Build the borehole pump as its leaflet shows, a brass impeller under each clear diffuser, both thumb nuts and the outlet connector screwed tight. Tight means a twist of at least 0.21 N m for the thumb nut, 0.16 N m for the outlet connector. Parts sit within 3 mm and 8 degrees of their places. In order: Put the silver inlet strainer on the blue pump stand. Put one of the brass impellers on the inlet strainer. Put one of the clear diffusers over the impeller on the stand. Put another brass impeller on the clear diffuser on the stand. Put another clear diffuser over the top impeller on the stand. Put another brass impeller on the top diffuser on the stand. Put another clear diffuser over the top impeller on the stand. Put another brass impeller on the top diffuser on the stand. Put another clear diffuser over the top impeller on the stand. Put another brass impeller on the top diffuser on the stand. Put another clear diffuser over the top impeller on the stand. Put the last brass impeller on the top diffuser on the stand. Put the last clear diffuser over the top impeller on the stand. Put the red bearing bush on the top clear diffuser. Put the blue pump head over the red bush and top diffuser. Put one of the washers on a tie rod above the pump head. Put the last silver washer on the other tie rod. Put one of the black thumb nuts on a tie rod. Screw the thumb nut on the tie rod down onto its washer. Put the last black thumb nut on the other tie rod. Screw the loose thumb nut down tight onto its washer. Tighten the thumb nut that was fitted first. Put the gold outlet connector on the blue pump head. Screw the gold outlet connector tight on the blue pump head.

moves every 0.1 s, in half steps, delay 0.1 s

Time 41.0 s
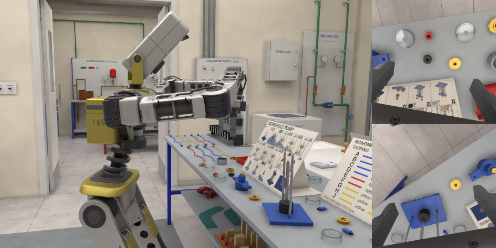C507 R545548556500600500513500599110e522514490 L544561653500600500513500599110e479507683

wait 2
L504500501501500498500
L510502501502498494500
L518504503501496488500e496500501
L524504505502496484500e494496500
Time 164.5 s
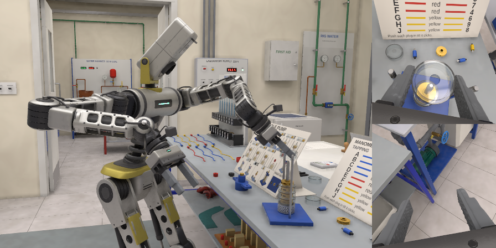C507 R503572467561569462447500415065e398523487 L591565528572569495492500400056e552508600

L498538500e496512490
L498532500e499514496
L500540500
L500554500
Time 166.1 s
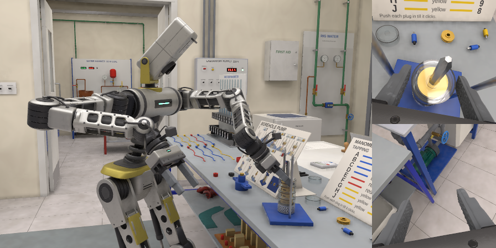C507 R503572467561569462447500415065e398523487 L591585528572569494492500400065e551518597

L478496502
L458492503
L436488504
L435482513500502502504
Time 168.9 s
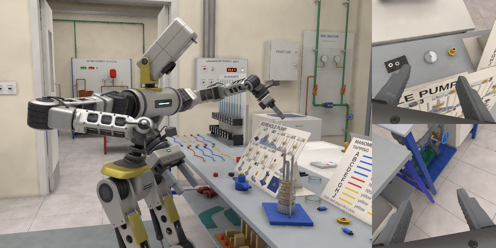C507 R503572467561569462447500415065e398523487 L617541640566574487481500402066e540520705

L539518603504496510500
L537528601504498512500
L534536598502500514500
L528546597502498514500
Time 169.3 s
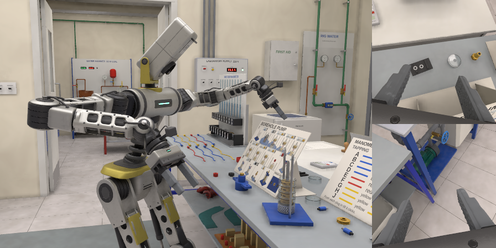C507 R503572467561569462447500415065e398523487 L626546662560579490484500401066e536524708

L524554593502494510500
L517564588501490508500
L512572585503486508500e487520504
L507578582503484506500
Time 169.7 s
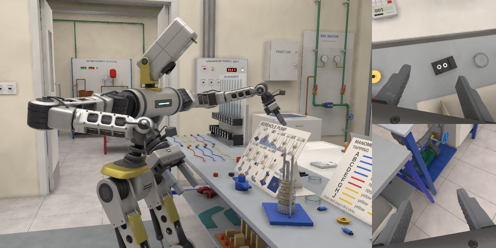C507 R503572467561569462447500415065e398523487 L630559682554584494489500401066e533527709

L502580577500482502500
L496586574500480500500
L494588572500478500500e487498508
L493590568500478500500e495486505
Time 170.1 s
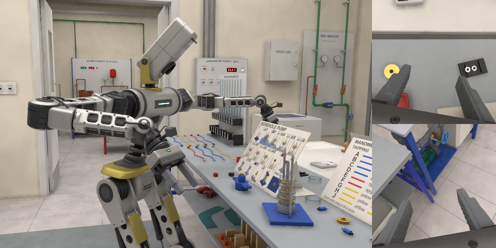C507 R503572467561569462447500415065e398523487 L630577699553585501503500400066e530529711

L493590566500478500500e504484499
L492586564500478500500e513484494
L492580562502480500500e525484490
L494566552502484500500e526486486
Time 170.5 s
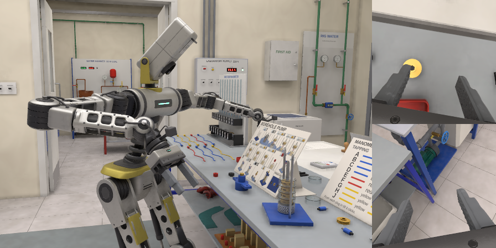C507 R503572467561569462447500415065e398523487 L629597714552585510520500402066e533526709

L495544533500488500500e522494486
L497524519
hold
hold
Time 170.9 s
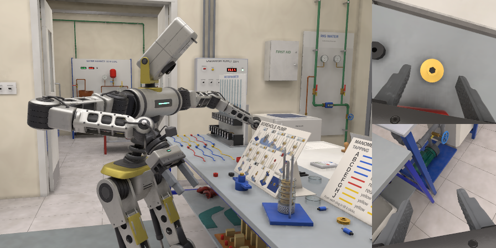C507 R503572467561569462447500415065e398523487 L628605720551585514527500404066e536525707

hold
hold
L506506501
L512516502
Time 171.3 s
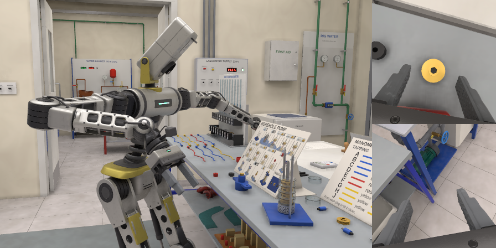C507 R503572467561569462447500415065e398523487 L628606720551585514526500404066e537525707

L521526503e532504472
Re500502500 L523532504e538516469
L517532503
L507532503
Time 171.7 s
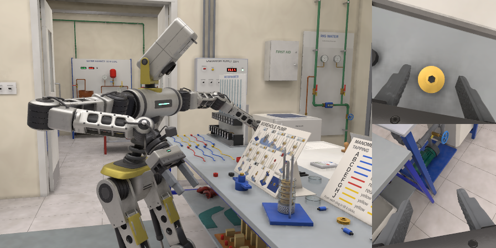C507 R503572467561569462447500415065e398523487 L632612721551585514526500404066e544527701

L504520501500500498500
L500510500
hold
L500502500
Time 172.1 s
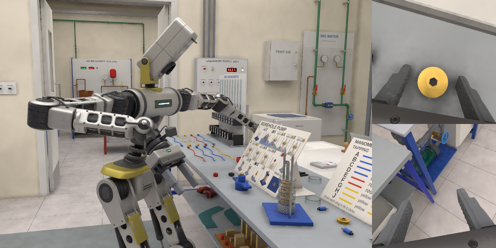C507 R503572467561569462447500415065e398523487 L633615721551585514526500404066e546529699

hold
L500500500500500500466
hold
L500500500
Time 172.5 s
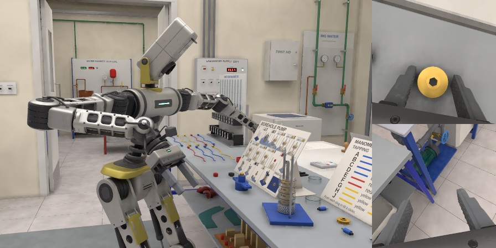C507 R503572467561569462447500415065e398523487 L633615721551585514526500404041e546529699

hold
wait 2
L500486500
L500468498
L498448488499502504500
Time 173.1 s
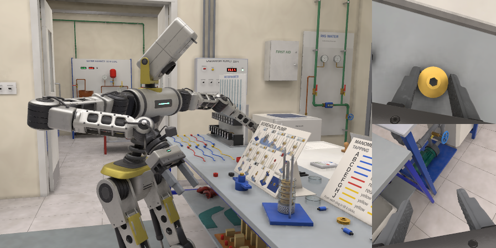C507 R503572467561569462447500415065e398523487 L633613721551585514526500404041e544527701

L499432472499506508500
L498422452498512512500
L495418434497518517500
L496416426497520519500
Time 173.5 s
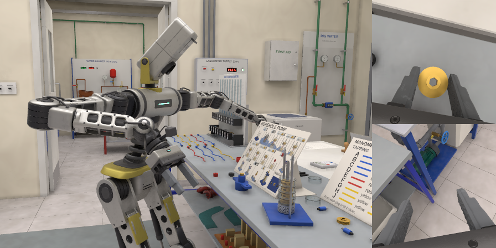C507 R503572467561569462447500415065e398523487 L632598713546588510520500402041e539524705

L495418422497520519500
L495422418497518517500
L494424414498516514500
L494426412500514510500
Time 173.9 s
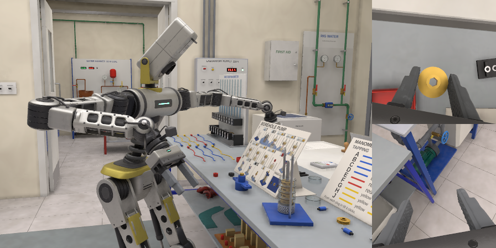C507 R503572467561569462447500415065e398523487 L631580697535594503506500400041e541522704

L493430408499512506500
L493434406498510502500
L495436406500508500500
L493438406500508498500
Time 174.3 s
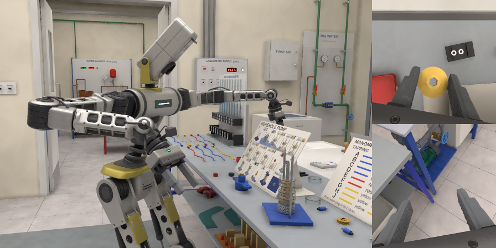C507 R503572467561569462447500415065e398523487 L629565677532595500498500400041e545520700

L492440404499506496500
L492440404499506492500
L492442402499504492500e524478472
L488446401499504494500e525474467
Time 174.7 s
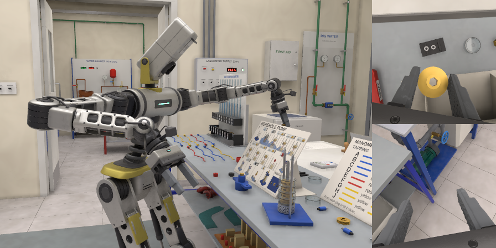C507 R503572467561569462447500415065e398523487 L628552656536593498493500400041e550516695

L485450399499504494500e526474463
L481456400499506494500e528474459
L475460399499506496500
L469466398500506498500
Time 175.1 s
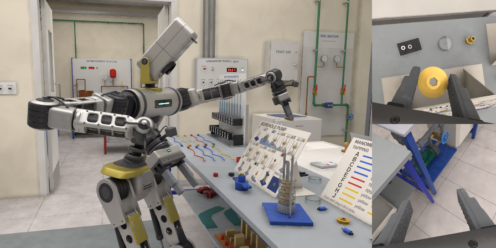C507 R503572467561569462447500415065e398523487 L624541634540591496490500401041e556510686

L463474397500508500500
L457482398500508502500
L453488398501508504500
L445496400501510506500e519476440
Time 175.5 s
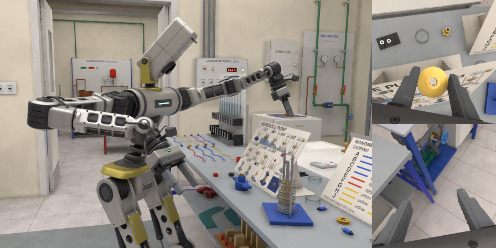C507 R503572467561569462447500415065e398523487 L616536611540592494485501401041e562506674

L441504402499510506500e515478443
L438510407499510508500
L436514407502508510500
L438518407501508508500
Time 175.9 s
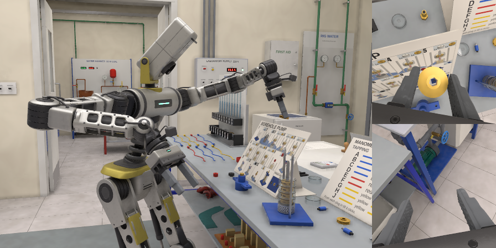C507 R503572467561569462447500415065e398523487 L603537590534594492478500403041e565502660

L442520404501506504500
L448522403500504502500
L453524402500500500500
L463526399497496496500
